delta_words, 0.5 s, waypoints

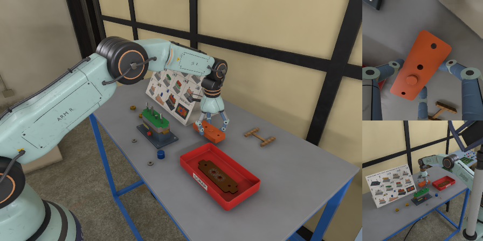R 100 528 774, 0 100 0, 82 0 57, 68, tips 0 -47 147, 34 20 146, -34 20 146. Base. Camera 568, -2 53 85, 100 4 0

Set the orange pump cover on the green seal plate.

R left 126 up 102 away 20 tipaway 0 close 15t500513498i498491498m502492498 B500500500
